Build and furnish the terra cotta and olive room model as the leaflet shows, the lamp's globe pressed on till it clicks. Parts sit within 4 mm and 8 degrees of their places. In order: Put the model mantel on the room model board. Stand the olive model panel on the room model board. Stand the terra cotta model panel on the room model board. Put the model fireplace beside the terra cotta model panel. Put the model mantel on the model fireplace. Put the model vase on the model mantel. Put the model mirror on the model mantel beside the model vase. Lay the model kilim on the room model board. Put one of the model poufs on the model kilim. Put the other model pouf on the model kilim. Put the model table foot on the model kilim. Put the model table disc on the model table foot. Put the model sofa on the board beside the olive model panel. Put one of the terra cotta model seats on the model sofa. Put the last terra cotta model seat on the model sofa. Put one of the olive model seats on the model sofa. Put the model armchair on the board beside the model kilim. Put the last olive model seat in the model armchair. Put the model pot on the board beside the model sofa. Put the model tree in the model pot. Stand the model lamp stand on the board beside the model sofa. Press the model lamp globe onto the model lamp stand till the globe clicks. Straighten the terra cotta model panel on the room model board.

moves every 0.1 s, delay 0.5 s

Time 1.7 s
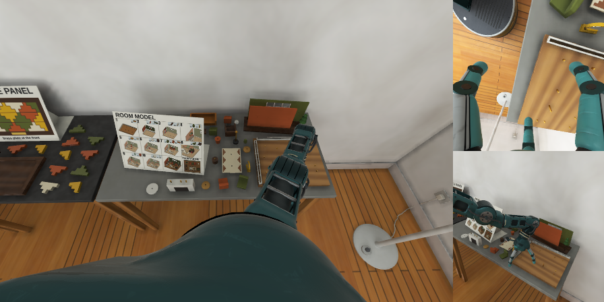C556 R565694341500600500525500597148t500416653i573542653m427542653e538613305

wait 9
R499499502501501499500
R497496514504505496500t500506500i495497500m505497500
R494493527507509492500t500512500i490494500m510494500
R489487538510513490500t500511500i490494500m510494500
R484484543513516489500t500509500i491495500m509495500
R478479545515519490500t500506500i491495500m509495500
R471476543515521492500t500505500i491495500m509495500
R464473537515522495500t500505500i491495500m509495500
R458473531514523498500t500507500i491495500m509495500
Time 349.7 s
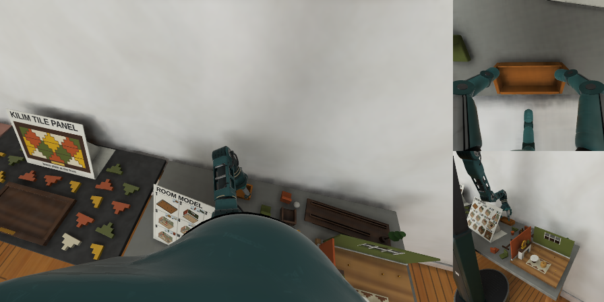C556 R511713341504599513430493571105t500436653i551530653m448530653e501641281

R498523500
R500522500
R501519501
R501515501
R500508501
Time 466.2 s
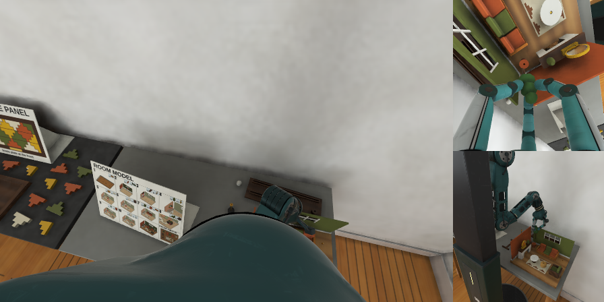C556 R541684297485599497405485473023t500481652i518510652m483510652e500649242

hold
R502503502499500500500
R505506503497500501500
R505505503
hold
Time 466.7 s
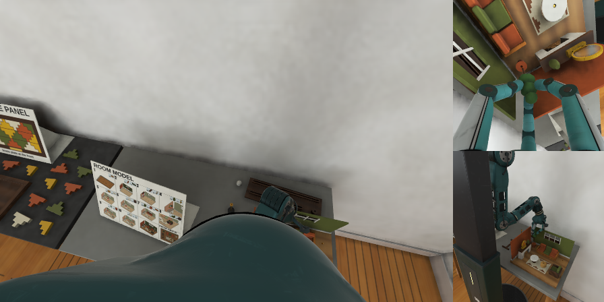C556 R540690297484599495406483472023t500481652i518510652m483510652e500649241

R500500500
hold
hold
hold
hold
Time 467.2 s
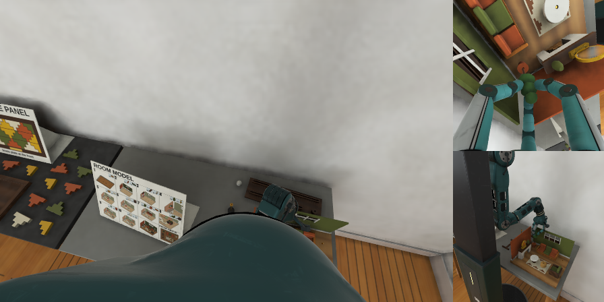C556 R542692298483598492406481473023t500481652i518510652m483510652e501649244

R499502499501500502500
R499503499502500502500
R500504499
R500504500
R500505500
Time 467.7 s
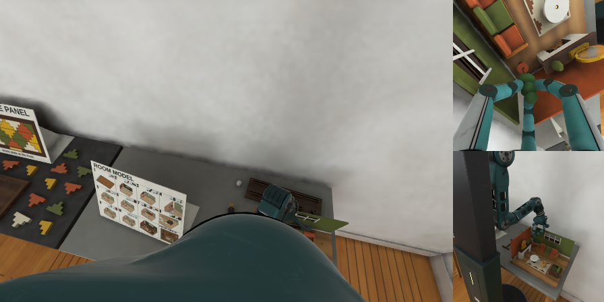C556 R542692298483598492406481472023t500481652i518510652m483510652e501649244

R500505501
R500505501
R500504500
R501505499
R501505499
